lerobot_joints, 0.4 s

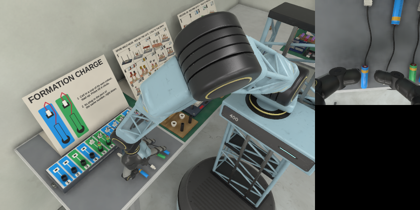R joints -4 53 -37 123 52 30 99, 475 -248 27, -17 -3 -99, -98 -14 17, 21, tips 0 -23 157, 30 124 157, 0 21 160, -30 124 157. Torso joints 579. Base. Camera 779 184 915, -48 -52 -70, -74 67 1
{"j1.pos": -3.9, "j2.pos": 53.1, "j3.pos": -36.9, "j4.pos": 123.0, "j5.pos": 52.5, "j6.pos": 30.3, "j7.pos": 99.0, "grip.pos": 14, "thumb_x.pos": 0.0, "thumb_y.pos": -23.2, "thumb_z.pos": 157.3, "index_x.pos": 30.3, "index_y.pos": 124.2, "index_z.pos": 157.2, "middle_x.pos": 0.0, "middle_y.pos": 21.2, "middle_z.pos": 159.7, "ring_x.pos": -30.3, "ring_y.pos": 124.4, "ring_z.pos": 157.2, "t1.pos": 578.9, "forward.pos": 0.0, "left.pos": 0.0, "turn_left.pos": 0.0}

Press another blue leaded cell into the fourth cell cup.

{"j1.pos": -2.7, "j2.pos": 54.3, "j3.pos": -35.2, "j4.pos": 122.7, "j5.pos": 53.9, "j6.pos": 28.9, "j7.pos": 98.0, "grip.pos": 12, "thumb_x.pos": 0.0, "thumb_y.pos": -22.1, "thumb_z.pos": 157.6, "index_x.pos": 30.3, "index_y.pos": 124.4, "index_z.pos": 158.0, "middle_x.pos": 0.0, "middle_y.pos": 19.4, "middle_z.pos": 158.8, "ring_x.pos": -30.3, "ring_y.pos": 123.6, "ring_z.pos": 156.9, "t1.pos": 579.0, "forward.pos": 0.2, "left.pos": 0.0, "turn_left.pos": 0.0}
